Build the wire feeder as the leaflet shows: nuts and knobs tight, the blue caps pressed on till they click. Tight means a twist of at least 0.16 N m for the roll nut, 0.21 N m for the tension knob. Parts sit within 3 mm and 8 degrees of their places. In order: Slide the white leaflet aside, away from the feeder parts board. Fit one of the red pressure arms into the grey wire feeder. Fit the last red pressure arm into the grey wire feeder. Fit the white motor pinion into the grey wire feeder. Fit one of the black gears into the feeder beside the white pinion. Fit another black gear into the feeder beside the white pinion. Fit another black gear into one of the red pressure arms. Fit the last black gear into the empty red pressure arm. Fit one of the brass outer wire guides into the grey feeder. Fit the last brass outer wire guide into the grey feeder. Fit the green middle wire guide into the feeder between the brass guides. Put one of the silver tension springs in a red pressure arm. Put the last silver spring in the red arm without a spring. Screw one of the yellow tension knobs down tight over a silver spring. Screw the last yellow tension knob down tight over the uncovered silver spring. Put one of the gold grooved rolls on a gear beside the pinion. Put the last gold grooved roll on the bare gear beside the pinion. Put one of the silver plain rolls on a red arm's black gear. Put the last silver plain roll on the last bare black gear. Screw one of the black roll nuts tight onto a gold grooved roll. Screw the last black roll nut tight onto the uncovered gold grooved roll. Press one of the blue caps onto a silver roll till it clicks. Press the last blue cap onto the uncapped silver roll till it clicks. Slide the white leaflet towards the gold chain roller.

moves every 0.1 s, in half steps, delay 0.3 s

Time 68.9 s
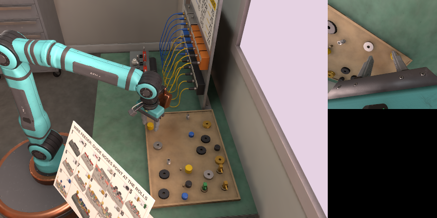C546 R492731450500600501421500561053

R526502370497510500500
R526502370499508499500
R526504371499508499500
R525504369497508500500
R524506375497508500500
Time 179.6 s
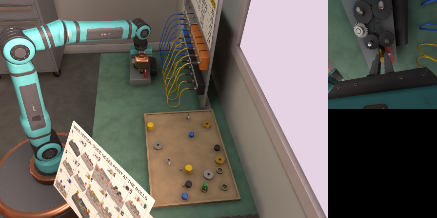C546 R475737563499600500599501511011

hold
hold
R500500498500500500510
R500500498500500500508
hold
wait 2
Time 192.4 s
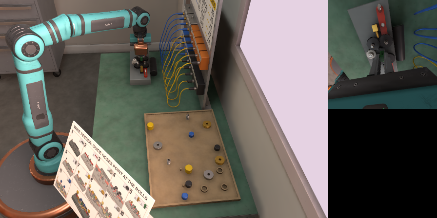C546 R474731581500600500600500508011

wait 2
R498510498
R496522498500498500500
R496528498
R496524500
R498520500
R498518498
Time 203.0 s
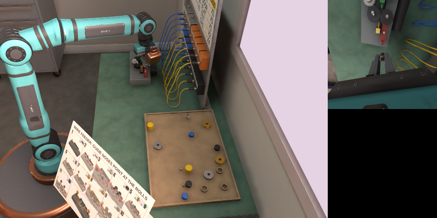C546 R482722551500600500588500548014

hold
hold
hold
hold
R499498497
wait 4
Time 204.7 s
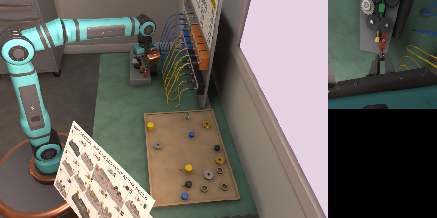C546 R481727554500600500588500548014

R499540497
R499538497
R499532497
R499524497
R499512497
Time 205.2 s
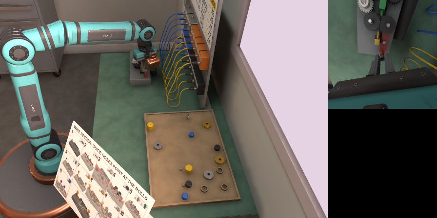C546 R481734554500600501588500548014

R499504497498500499500
hold
hold
R499502497500500500510
R499502497500500500509
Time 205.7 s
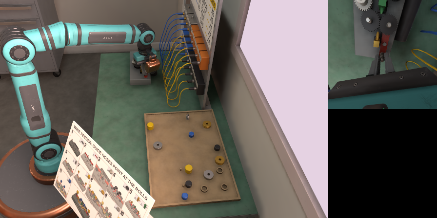C546 R481738554500600500588500548014

hold
hold
R498494499
R498480499
R499462497
R502446488
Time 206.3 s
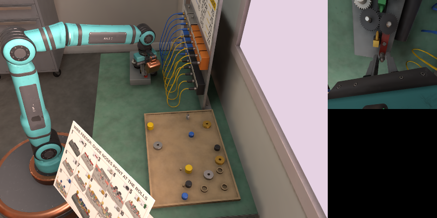C546 R481738554500600500588500548023

R505442471500498500505
R502456437500490500500
R501472407500482500500
R498488382500472500500
R497498374500466500500
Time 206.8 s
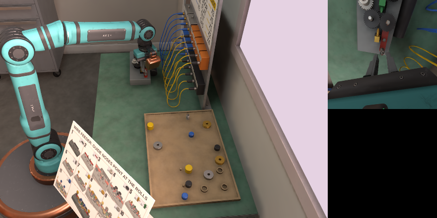C546 R482731552500600500588500548028

R496502370498462499500
R498506370498460499500
R502506371498460499500
R509508370499460499500
R518508372497460500500
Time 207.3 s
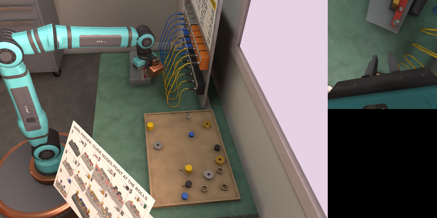C546 R482728528500600501576500565028

R529506374497460500500
R546508381497460500500
R562508391499460498500
R581508406500460500500
R599508423498460501500
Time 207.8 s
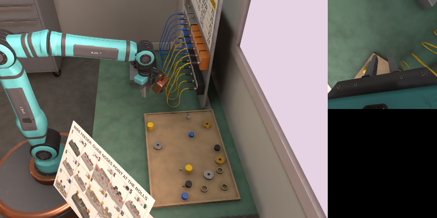C546 R485730500500600501553500585028

R615510448497460499500
R620510469497460499500
R622512493500460498500
R620516508500462498500
R605522521500470498500
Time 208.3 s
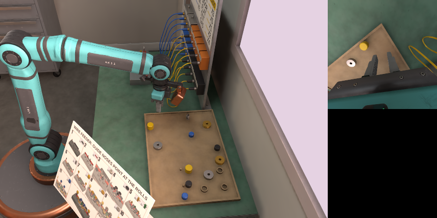C546 R503732480499600500525500597028

R588522526500480500500
R563522525500488500500
R542518520
R520512512
hold
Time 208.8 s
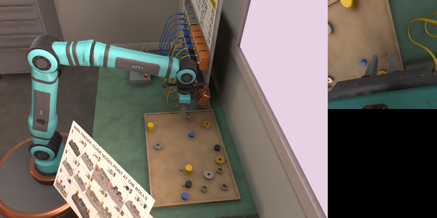C546 R528736481500600500499500600028

hold
hold
hold
hold
hold
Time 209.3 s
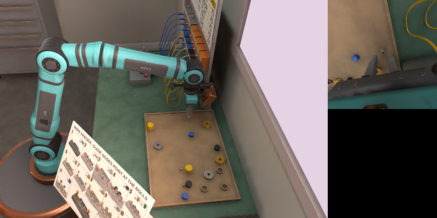C546 R534739484500600500497500600028

R496496502
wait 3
R498512502
R500528502
R500540502
R498540502
R496532500
R496522500
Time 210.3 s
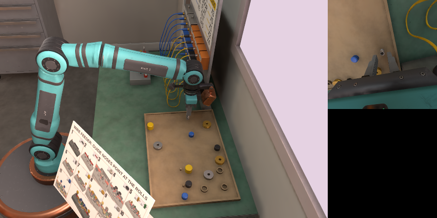C546 R534741484500600500497500600028

R498512500
R498504502
hold
R498496502500500498473
R498496500
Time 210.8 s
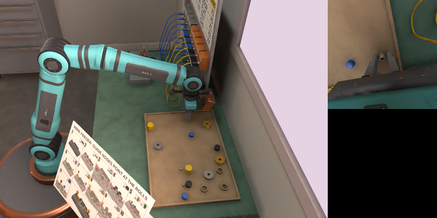C546 R534749484499600500497500600028

hold
hold
hold
hold
R498482502
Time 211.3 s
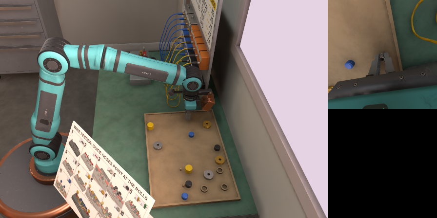C546 R534749484500600500497500600014

R496466500
R486462496
R472468491
R445474482500498502500
R419474475500496502500
R393472470500490500500
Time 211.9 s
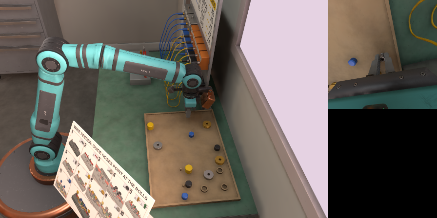C546 R533744484500600500497500600014

R377472475500486500500
R369474483498480500500
R366476493498478500500
R366478507500478500500
R367480523500478502500
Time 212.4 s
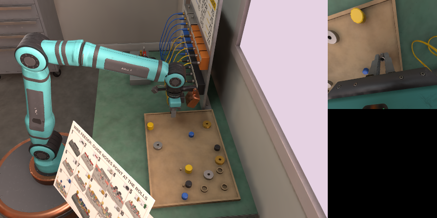C546 R513739479500600500490500600014

R374482542500476502500
R382482560500476502500
R397480581500476500500
R410478596502478501500
R430478612502478501500
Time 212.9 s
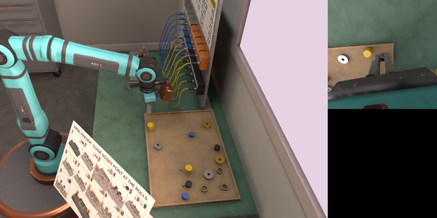C546 R485735483500600500473500596014

R449478622502478501500
R469480630502476501500
R482480635502476501500
R492480635502478501500
R501480635502478501500
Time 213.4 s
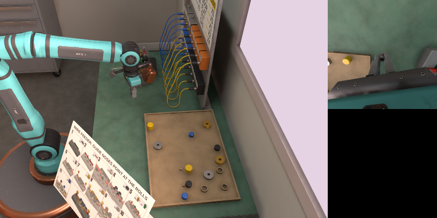C546 R468731505500600499457501590014

R508480635502478501500
R515482636502476501500
R519482637502476501500
R521482636503476500500
R522482634503478500500
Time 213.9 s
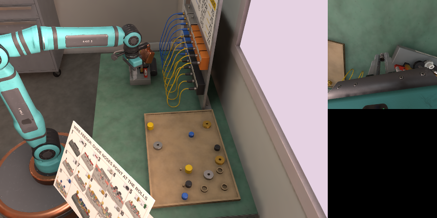C546 R467727534500600499441501581014

R524482633503478500500
R527482635501478501500
R525484636501476501500
R525484635500476500500
R520482633502478499500
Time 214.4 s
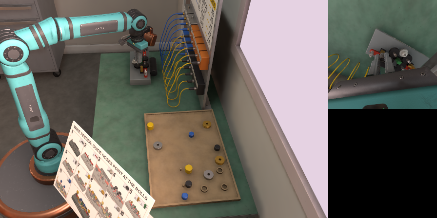C546 R472724563500600499428500569014

R516482636502480499500
R511486632503484500500
R504500617501488502500
R496514596
R494526561502496499500
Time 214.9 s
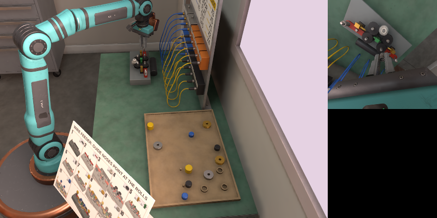C546 R477720593500600499417501556014

R493530530
R497522507
hold
hold
hold
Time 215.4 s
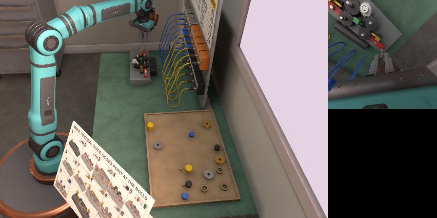C546 R476725610500600500415500552014

hold
hold
R501498497
R501498495
hold
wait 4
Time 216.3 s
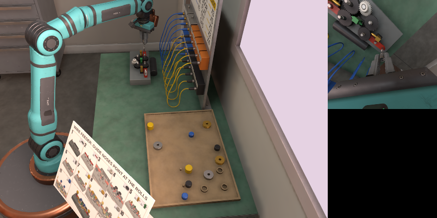C546 R477726609500600500415500552014

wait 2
R498504497
R498512497
R498518497
R498520497
R498524497
R499530498
R499536498
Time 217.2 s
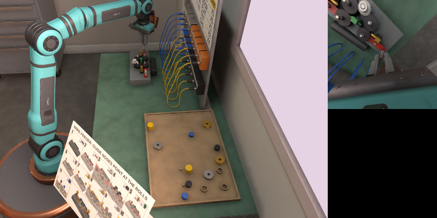C546 R477728609500600500415500552014

R499538498
R499532498
R499520498
R498510497
hold
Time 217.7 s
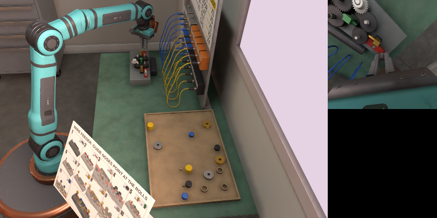C546 R477736609500600500415500552014

hold
hold
R499498498500500500510
R499498498500500500508
hold
hold
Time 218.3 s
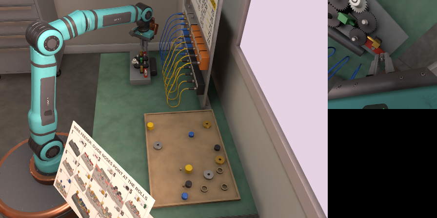C546 R476738609500600500415500552014

R501494497
R501478497
R500458496
R499440487
R501432471500500500520
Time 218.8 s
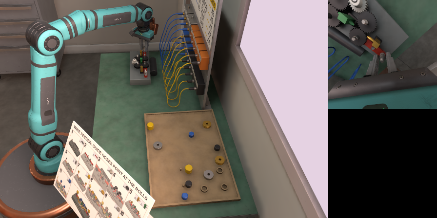C546 R477738609500600500415500552022

R505442439500496500500
R509462403500492500500
R510482377500486500500
R512496366500484500500
R511502363500480500500
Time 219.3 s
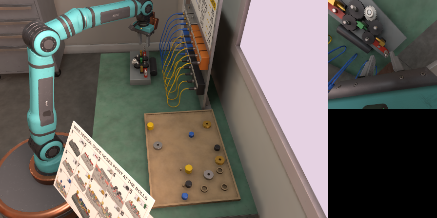C546 R477726603500600500414500551042

R512504363500480500500
R511502361500478500500
R511502362498478501500
R511504362498478501500
R511504362497480499500
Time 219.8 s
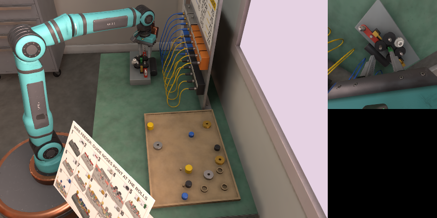C546 R480726574500600501408500539042

R512504362499480498500
R510502364499478498500
R510504363498478501500
R513504364498478500500
R513504363498480500500
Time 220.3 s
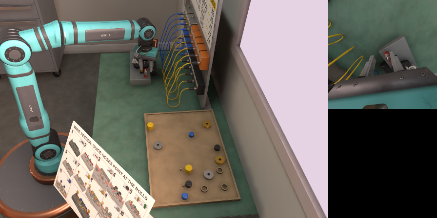C546 R483727544500600501403500524042

R513504362498480498500
R512504364498478498500
R510504363498478498500
R510504363498478500500
R511504362498480500500
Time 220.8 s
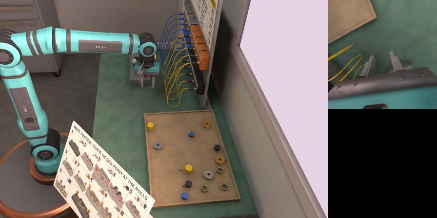C546 R486729514500600501400500507042

R512506364498480500500
R512510368498482500500
R510520384498488500500
R508532406498492500500
R505540440
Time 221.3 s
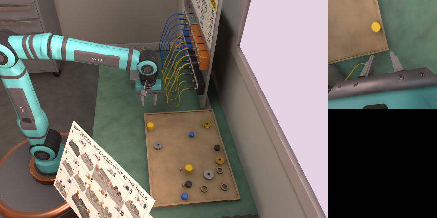C546 R488730484500600501400500491042

R502538472
R499526492
hold
hold
hold
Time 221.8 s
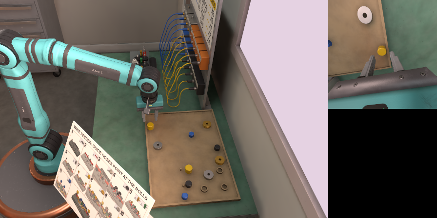C546 R490738468500600501401500486042

hold
hold
R497498504
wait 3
R498514502
R498530502
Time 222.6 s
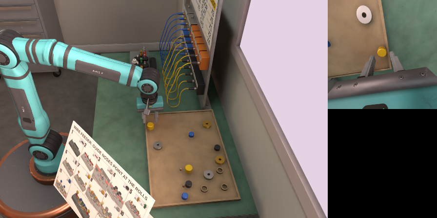C546 R490739468500600500401500486042

R498542502
R498542502
R498534502
R498526502
hold
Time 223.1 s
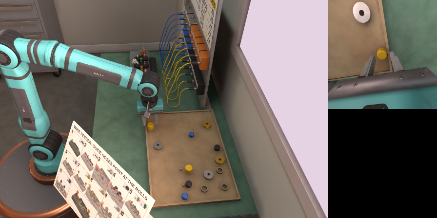C546 R490744468500600500401500486042

hold
R498498500
R498498500500500500460
R498498500500500500460
R498498502500500500466
